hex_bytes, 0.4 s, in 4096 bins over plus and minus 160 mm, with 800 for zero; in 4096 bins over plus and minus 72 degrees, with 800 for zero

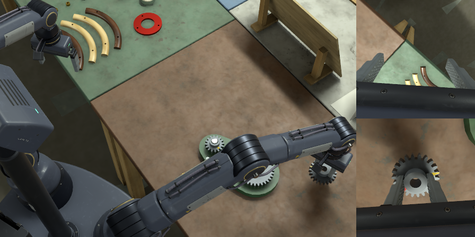R 390 1484 715, 0 100 0, -82 0 58, 37. L -418 1319 1014, 0 100 0, -96 0 29, 108. Camera 1569, -3 85 52, 100 4 0

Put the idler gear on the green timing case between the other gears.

8CF9C6624803801893FFE80080080080080080004F
